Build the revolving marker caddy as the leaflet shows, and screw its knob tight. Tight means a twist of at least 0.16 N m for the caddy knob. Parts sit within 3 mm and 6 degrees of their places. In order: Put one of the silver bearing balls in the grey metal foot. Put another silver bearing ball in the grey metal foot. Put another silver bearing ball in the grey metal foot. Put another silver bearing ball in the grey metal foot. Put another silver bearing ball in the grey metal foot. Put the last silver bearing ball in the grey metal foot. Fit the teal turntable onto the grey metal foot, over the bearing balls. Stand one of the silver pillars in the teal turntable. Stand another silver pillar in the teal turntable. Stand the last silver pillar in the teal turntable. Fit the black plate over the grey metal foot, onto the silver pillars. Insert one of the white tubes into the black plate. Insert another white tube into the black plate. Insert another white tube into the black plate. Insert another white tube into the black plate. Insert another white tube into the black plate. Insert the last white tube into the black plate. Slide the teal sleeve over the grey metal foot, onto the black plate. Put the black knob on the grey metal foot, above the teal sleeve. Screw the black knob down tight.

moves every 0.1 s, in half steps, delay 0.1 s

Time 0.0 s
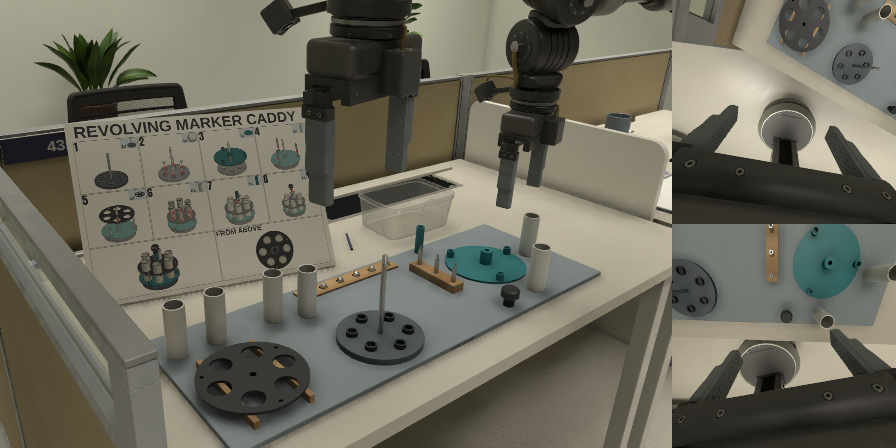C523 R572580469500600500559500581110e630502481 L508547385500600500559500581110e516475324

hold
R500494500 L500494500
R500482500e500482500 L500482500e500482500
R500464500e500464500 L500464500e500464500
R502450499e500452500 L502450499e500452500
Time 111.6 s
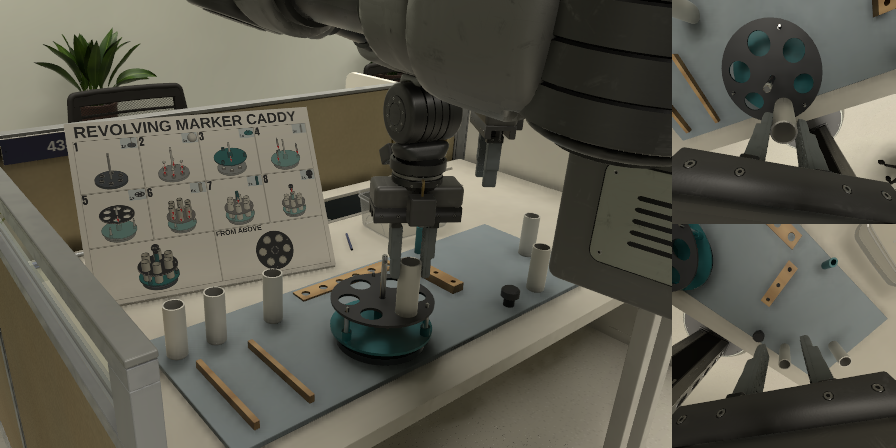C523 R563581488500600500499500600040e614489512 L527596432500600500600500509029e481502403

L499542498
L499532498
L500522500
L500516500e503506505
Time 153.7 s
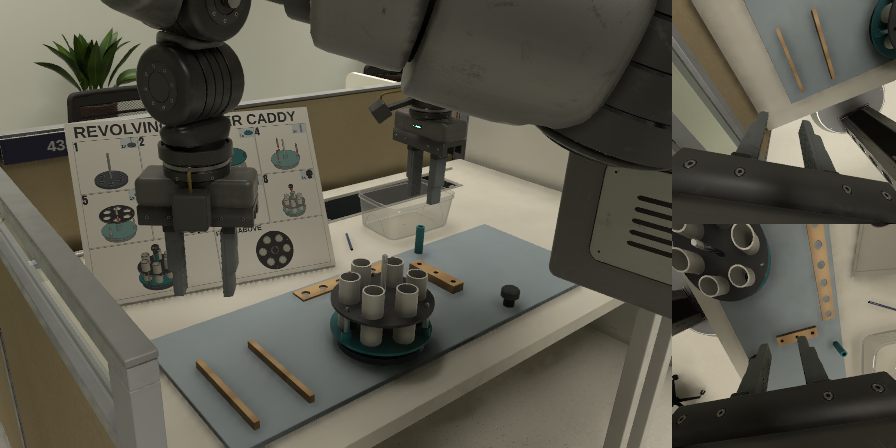C523 R537584478500600500442500582034e586488502 L468581392500600500600500501040e446487341

R518502610
R517504609e536500515
R516512604501500502503e523502509
R514536591e514524510
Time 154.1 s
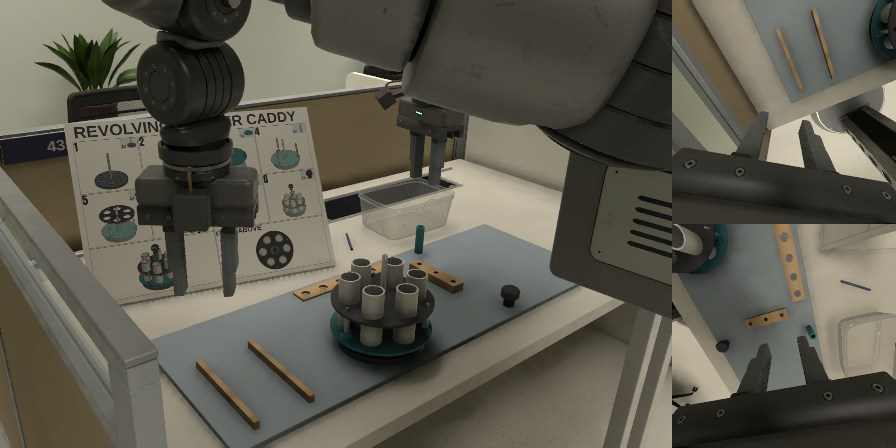C523 R540585500500600499442500581034e595489507 L469581392500600500600500501040e446487341

R511564572e501548509
R507590543502500499495e489560505
R502596518
R500578500
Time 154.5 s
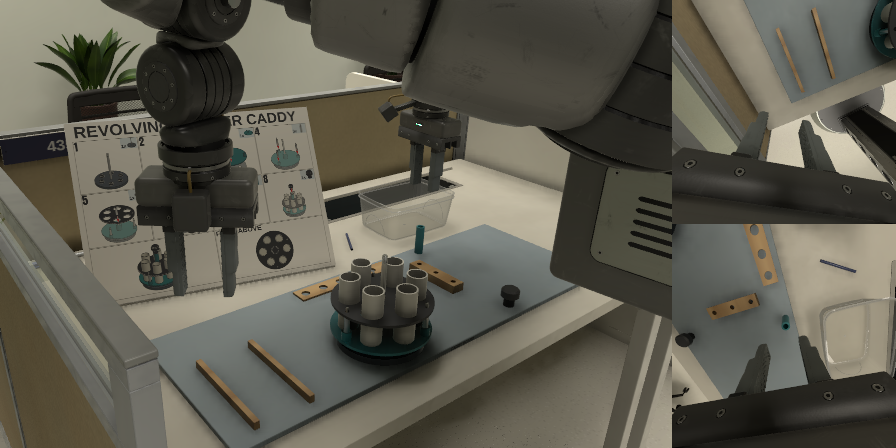C523 R543596516500600500442500581034e596497508 L469581392500600500600500501040e446487341

R501552497
R499522498
hold
hold
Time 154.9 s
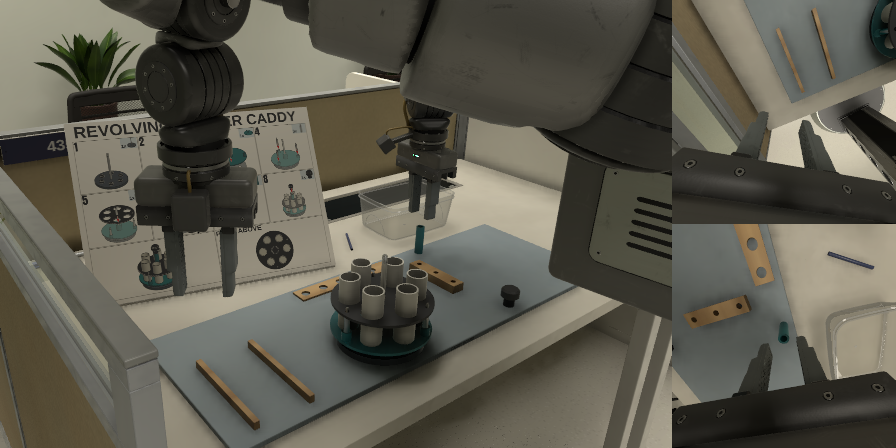C523 R543608516500600500442500581032e594505508 L468581392500600500600500501040e446487341

hold
R500512500
R500524500
R501536497
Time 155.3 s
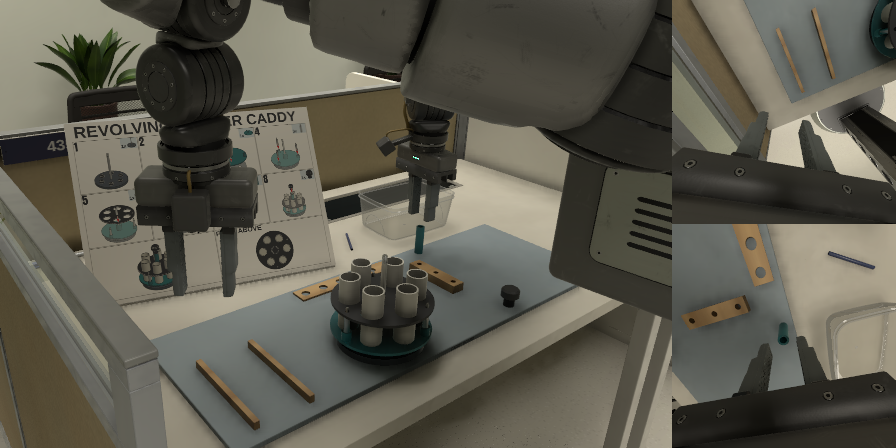C523 R543610516500600500442500581032e594505508 L468581392500600500600500501040e446487341

R499538498
R500536500
R502528499
R500514500
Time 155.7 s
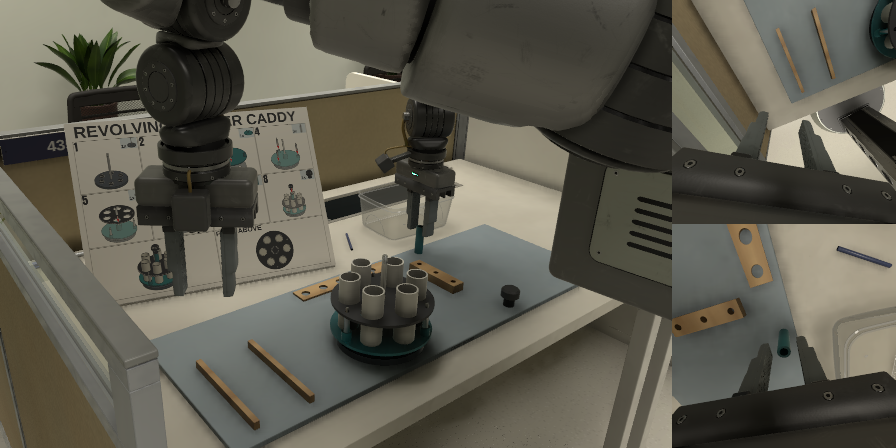C523 R543617516500600500442500581032e592511507 L468581392500600500600500501040e446487341

hold
R500500500
R502500499500500500478
hold
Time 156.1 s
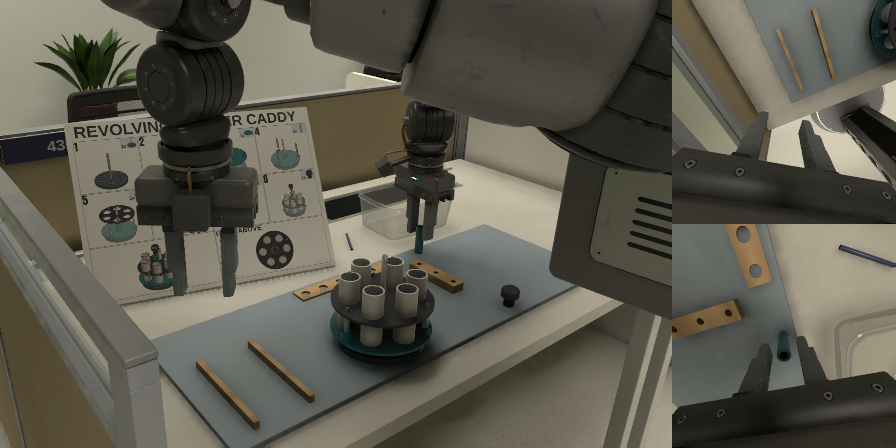C523 R543618516500600500442500581032e592512507 L468581392500600500600500501040e446487341

R500500500
hold
hold
hold
R500500500500500500490
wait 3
R500498500
R500484500
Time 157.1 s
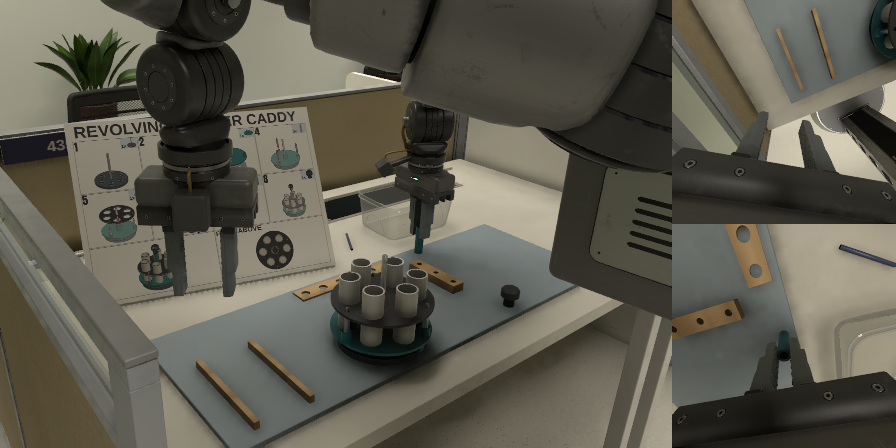C523 R543618516500600500442500581015e592512507 L468581392500600500600500501040e446487341

R499466496
R494438480e506450506
R489416464
R485404452
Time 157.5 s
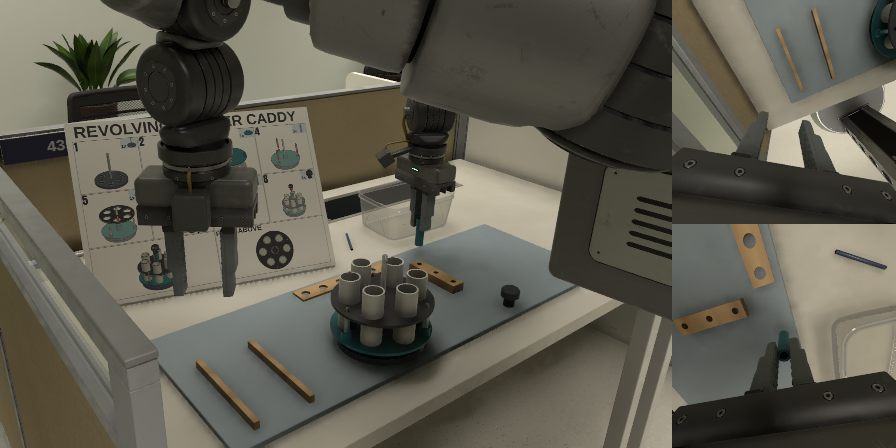C523 R542612515500600500442500581015e593507508 L468581392500600500600500501040e446487341

R485404448
R483408442
R480416434e488442486
R475436418e471450478
